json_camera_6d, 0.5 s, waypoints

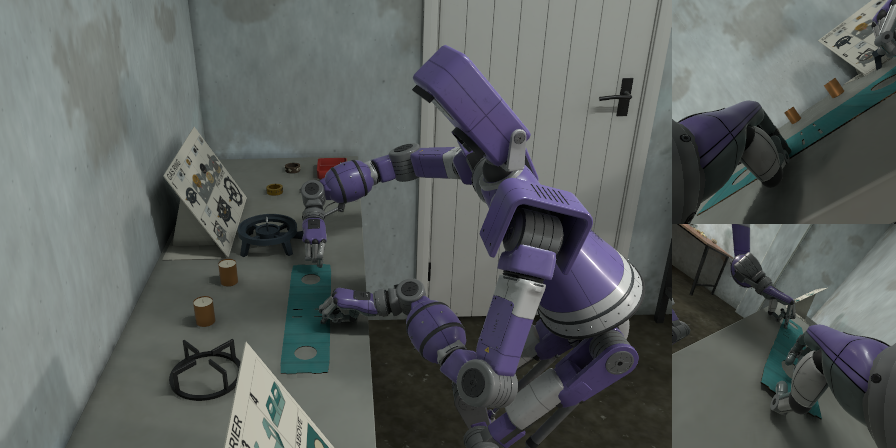R -44 121 1844, 3 99 11, 0 11 -99, 17, tips 17 24 107, 17 69 107, 6 44 74, -10 40 66. L -25 236 1622, -63 67 38, 77 58 26, 0, tips 21 -44 81, 17 -49 125, 6 -44 74, -10 -40 66. Base. Camera 946, -3 -89 -45
{"right": {"position": [-0.044, 0.121, 1.844], "rotation": [1.000, -0.031, -0.002, 0.001, 0.108, -0.994], "gripper": 0.017, "thumb": [0.017, 0.024, 0.107], "index": [0.017, 0.069, 0.107], "middle": [0.006, 0.044, 0.074], "ring": [-0.010, 0.040, 0.066]}, "left": {"position": [-0.025, 0.236, 1.622], "rotation": [0.048, -0.453, 0.890, 0.771, 0.583, 0.255], "gripper": 0.000, "thumb": [0.021, -0.044, 0.081], "index": [0.017, -0.049, 0.125], "middle": [0.006, -0.044, 0.074], "ring": [-0.010, -0.040, 0.066]}, "base": [0.000, 0.000, 0.000]}

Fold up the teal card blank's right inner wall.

{"right": {"position": [-0.040, 0.122, 1.866], "rotation": [0.999, -0.030, -0.014, -0.003, 0.345, -0.939], "gripper": 0.017, "thumb": [0.017, 0.024, 0.106], "index": [0.017, 0.069, 0.108], "middle": [0.006, 0.044, 0.074], "ring": [-0.010, 0.040, 0.066]}, "left": {"position": [-0.024, 0.247, 1.625], "rotation": [0.044, -0.446, 0.894, 0.784, 0.570, 0.246], "gripper": 0.000, "thumb": [0.021, -0.044, 0.081], "index": [0.021, -0.032, 0.118], "middle": [0.006, -0.043, 0.074], "ring": [-0.010, -0.040, 0.066]}, "base": [0.000, 0.000, 0.000]}
